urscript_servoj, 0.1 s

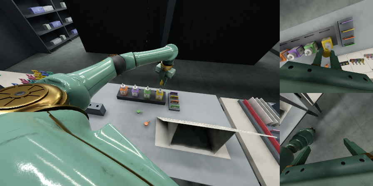R joints 109 13 67 106 23 131 8, 200 -584 439, 0 0 -100, 0 -100 0, 110. L joints 76 29 -71 66 109 -115 72, 574 236 198, -2 2 -100, 0 -100 -2, 24. Torso joints 401. Base. Head 39 49. Camera 106 49 636, 51 42 -75, 63 -77 0
servoj([1.9032, 0.2275, 1.1745, 1.8453, 0.3988, 2.2815, 0.1473]) # right
rq_move(0) # right
servoj([1.3335, 0.5085, -1.2385, 1.1530, 1.9105, -2.0107, 1.2553]) # left
rq_move(199) # left
set_torso([0.401])
set_base([0.000, 0.000, 0.0000])
set_head([0.6862, 0.8507])

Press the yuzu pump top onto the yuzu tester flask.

servoj([1.3191, 0.5149, -1.2358, 1.1692, 1.8959, -1.9908, 1.2532]) # left
rq_move(255) # left
set_head([0.6845, 0.8498])
